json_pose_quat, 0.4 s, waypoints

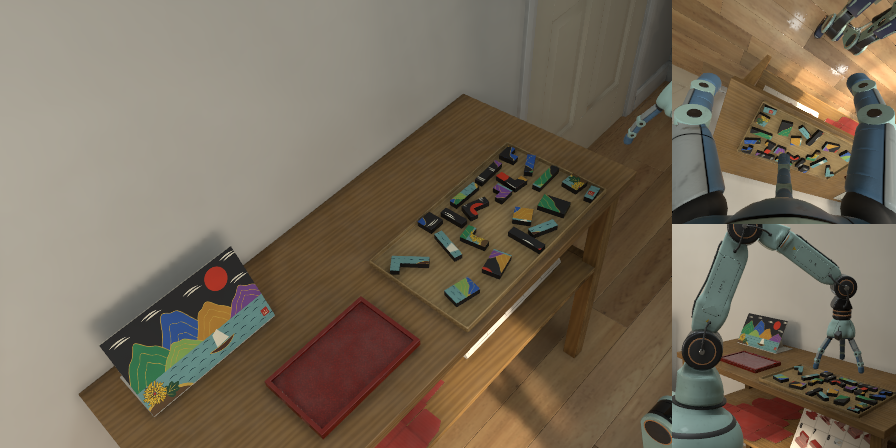R 325 -254 233, 0 0 -100, 0 100 0, 142, tips 0 -82 147, 71 41 147, -71 41 147. Base. Camera -56 898 1221, 56 -40 -73, -69 -71 -13
{"arm": {"position": [0.325, -0.254, 0.233], "rotation": [0.001, 0.000, 1.000, 0.001], "gripper": 0.142, "thumb": [0.000, -0.082, 0.147], "index": [0.071, 0.041, 0.147], "middle": [-0.071, 0.041, 0.147]}, "base": [0.000, 0.000, 0.000]}

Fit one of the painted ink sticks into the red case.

{"arm": {"position": [0.326, -0.253, 0.233], "rotation": [0.000, 0.000, 1.000, 0.000]}, "base": [0.068, 0.060, 0.000]}
